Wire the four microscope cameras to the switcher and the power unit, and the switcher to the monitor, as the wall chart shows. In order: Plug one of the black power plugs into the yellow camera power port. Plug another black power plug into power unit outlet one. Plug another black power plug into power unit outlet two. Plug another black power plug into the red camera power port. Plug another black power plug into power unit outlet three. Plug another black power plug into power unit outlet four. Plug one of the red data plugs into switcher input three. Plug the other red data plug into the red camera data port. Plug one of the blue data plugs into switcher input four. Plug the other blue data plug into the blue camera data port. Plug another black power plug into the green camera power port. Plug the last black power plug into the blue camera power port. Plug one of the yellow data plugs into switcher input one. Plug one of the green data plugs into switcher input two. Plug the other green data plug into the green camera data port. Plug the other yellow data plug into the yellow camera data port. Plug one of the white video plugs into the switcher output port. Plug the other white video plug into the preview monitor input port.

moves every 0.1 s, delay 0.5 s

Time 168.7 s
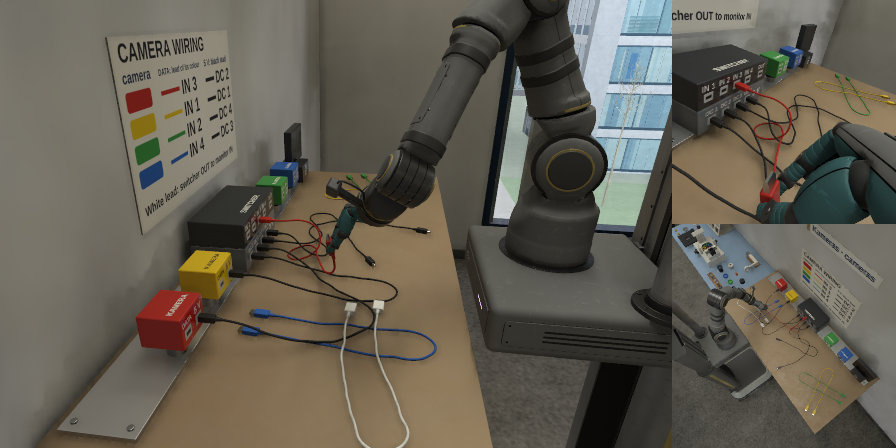C524 R500588426451587502505501600002t514529604i513549606m506537553e566490426

hold
hold
hold
hold
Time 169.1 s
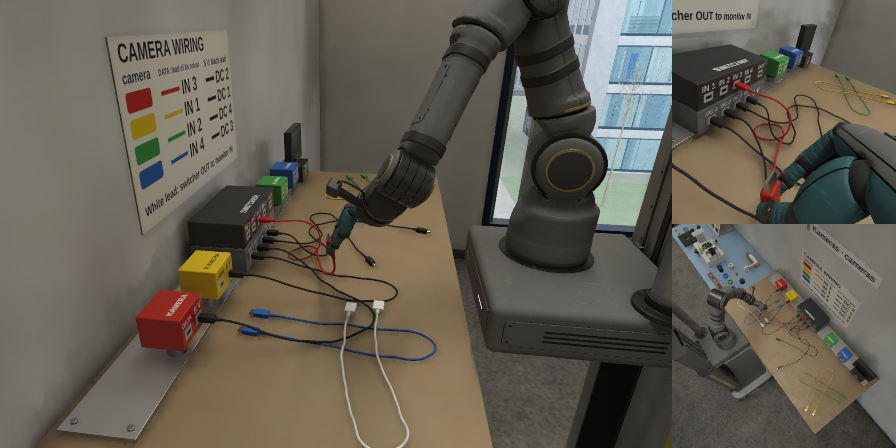C524 R500588426451587502505501600002t514529604i513549606m506537553e566490426

hold
hold
hold
hold
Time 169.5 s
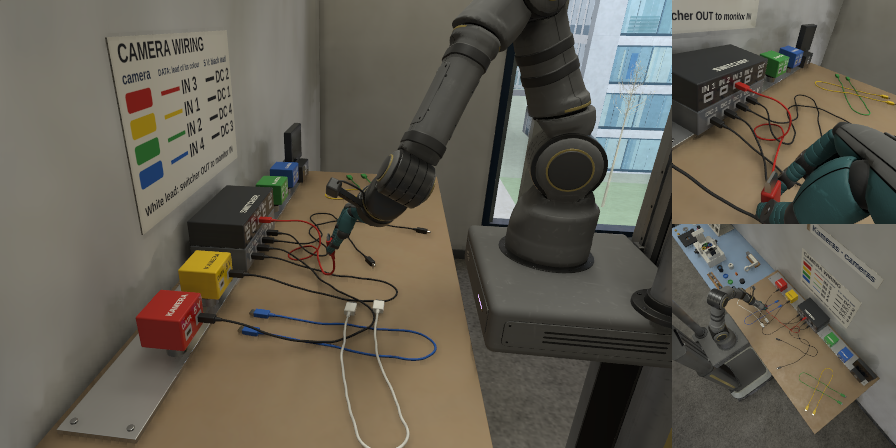C524 R500588426451587502505501600002t514529604i513549606m506537553e566490426

hold
hold
hold
hold
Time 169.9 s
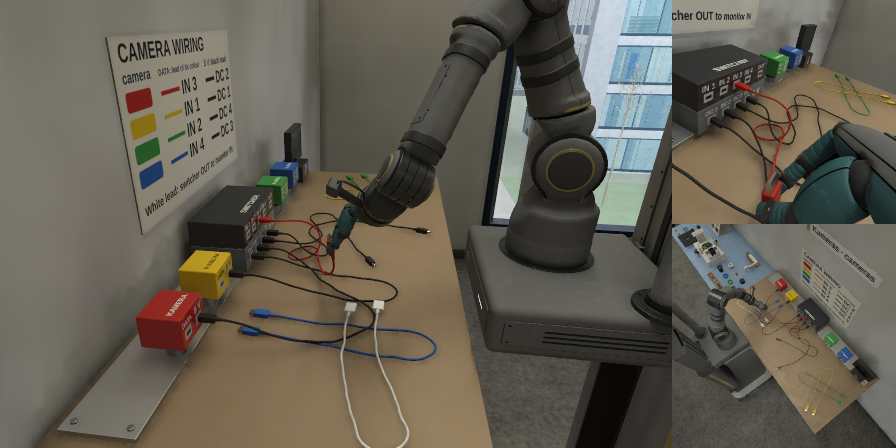C524 R500588426451587502505501600002t514529604i513549606m506537553e566490426

hold
hold
hold
hold
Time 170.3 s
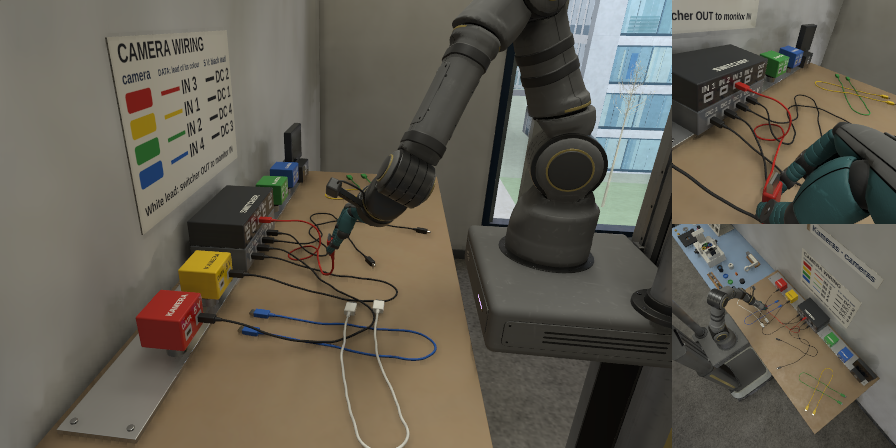C524 R500588426451587502505501600002t514529604i513549606m506537553e566490426

hold
hold
hold
hold
